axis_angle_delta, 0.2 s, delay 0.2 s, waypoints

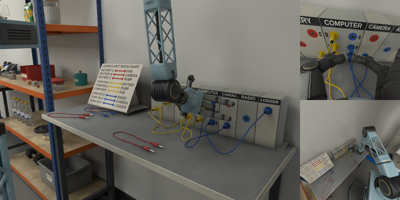R 544 -620 132, 81 -41 -41, -43 -90 5, 22, tips 0 -24 158, 30 124 157, 0 21 160, -30 123 158. Base. Camera -469 -713 412, 92 31 -24, 32 -95 -1

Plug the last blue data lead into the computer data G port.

position: -0.7 0.5 0.7; rotation: 0.39 0.92 0.00 5.3; gripper: 2.2; thumb: 0.0 0.1 0.0; index: 0.0 0.0 0.0; middle: 0.0 0.0 0.1; ring: 0.0 0.2 -0.2
base: 0.0 0.0 0.0
